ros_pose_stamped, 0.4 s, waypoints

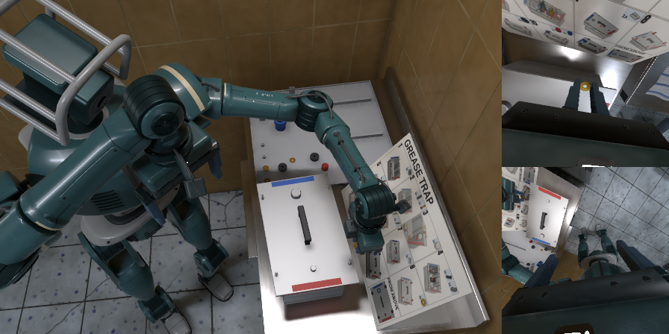R 351 29 562, 0 0 -100, 0 -100 0, 110. L 538 318 187, -1 0 -100, 80 -60 0, 19. Base. Camera 703 -107 1144, -45 34 -83, 69 72 -7
right_pose: {position: {x: 0.3509, y: 0.0286, z: 0.5622}, orientation: {x: -1.000, y: 0.000, z: 0.000, w: 0.000}}
right_gripper: {position: 0.1100}
left_pose: {position: {x: 0.5379, y: 0.3180, z: 0.1869}, orientation: {x: -0.895, y: -0.446, z: 0.004, w: 0.000}}
left_gripper: {position: 0.0188}
base: {forward: 0.0000, left: 0.0000, turn_left: 0.000}

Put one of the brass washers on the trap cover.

right_pose: {position: {x: 0.3510, y: 0.0286, z: 0.5620}, orientation: {x: -1.000, y: 0.000, z: 0.000, w: 0.001}}
left_pose: {position: {x: 0.5555, y: 0.2910, z: 0.1854}, orientation: {x: -0.890, y: -0.455, z: 0.001, w: -0.001}}
left_gripper: {position: 0.0000}
base: {forward: 0.0001, left: -0.0001, turn_left: 0.000}
